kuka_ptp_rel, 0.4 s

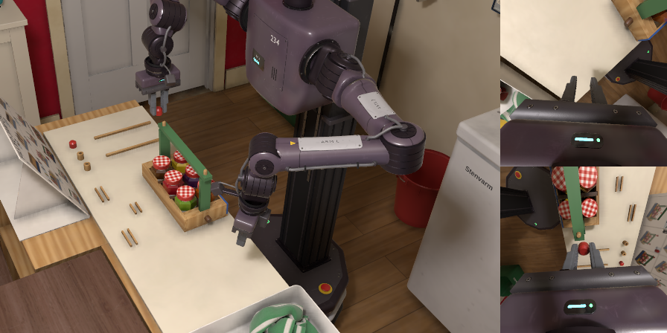R joints 126 34 -115 121 -72 22 -96, 400 -115 234, 1 0 -100, 100 0 1, 21. L joints 108 80 -114 116 -77 8 -104, 393 332 139, 1 -18 -98, -76 -64 11, 26. Torso joints 691. Base. Camera 1030 1237 1280, -44 -63 -64, -85 53 7

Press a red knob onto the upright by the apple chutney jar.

R: PTP_REL {A1 1.28, A2 -2.73, A3 -1.63, A4 1.29, A5 3.45, A6 0.11, A7 3.86}
R: GRIP(0.0)
